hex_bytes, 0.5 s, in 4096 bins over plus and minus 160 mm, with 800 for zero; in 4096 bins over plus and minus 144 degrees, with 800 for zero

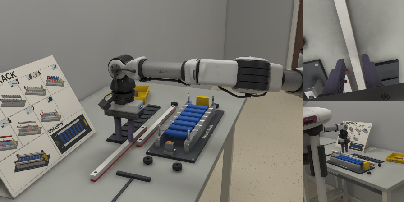R -86 488 1029, 0 100 0, -93 0 38, 29. Base. Camera 1354, 0 34 94, 100 1 0

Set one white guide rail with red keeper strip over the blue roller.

801804961800800800BBE800800800
